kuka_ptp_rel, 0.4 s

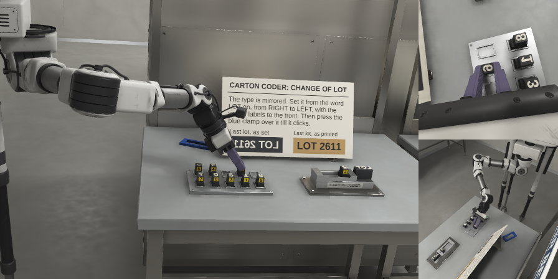R joints 71 96 -101 119 55 -61 -111, 783 -119 44, 58 -10 -81, -16 -99 1, 21. Torso joints 615. Base. Camera 357 -1301 571, 26 90 -34, 97 -25 7

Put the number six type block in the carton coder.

PTP_REL {A1 -1.69, A2 3.31, A3 4.91, A4 -5.52, A5 8.39, A6 -0.50, A7 -6.06}
GRIP(11.8)
